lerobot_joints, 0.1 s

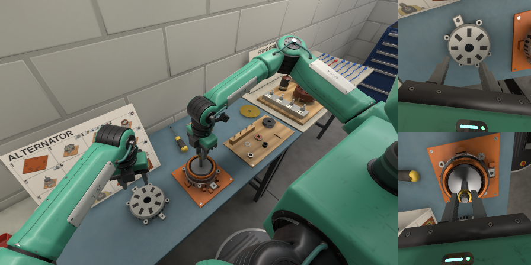R joints 106 4 -102 100 -76 77 -2, 459 106 146, 0 -1 -100, -100 -9 0, 25. L joints 99 70 -96 119 -86 91 30, 485 356 148, 0 1 -100, -33 -94 0, 56. Torso joints 637. Base. Camera 112 369 700, 57 -41 -71, -58 -82 1
{"right_j1.pos": 106.1, "right_j2.pos": 3.7, "right_j3.pos": -102.1, "right_j4.pos": 100.2, "right_j5.pos": -75.7, "right_j6.pos": 76.9, "right_j7.pos": -2.0, "right_grip.pos": 22, "left_j1.pos": 99.4, "left_j2.pos": 70.0, "left_j3.pos": -96.2, "left_j4.pos": 119.2, "left_j5.pos": -86.1, "left_j6.pos": 91.2, "left_j7.pos": 29.9, "left_grip.pos": 51, "t1.pos": 637.1, "forward.pos": 0.0, "left.pos": 0.0, "turn_left.pos": 0.0}

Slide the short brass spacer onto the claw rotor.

{"right_j1.pos": 104.0, "right_j2.pos": 3.2, "right_j3.pos": -104.0, "right_j4.pos": 100.4, "right_j5.pos": -78.2, "right_j6.pos": 75.0, "right_j7.pos": -1.3, "right_grip.pos": 0, "left_j1.pos": 99.4, "left_j2.pos": 70.0, "left_j3.pos": -96.2, "left_j4.pos": 119.2, "left_j5.pos": -86.1, "left_j6.pos": 91.2, "left_j7.pos": 29.9, "left_grip.pos": 51, "t1.pos": 637.1, "forward.pos": 0.0, "left.pos": -0.1, "turn_left.pos": 0.0}
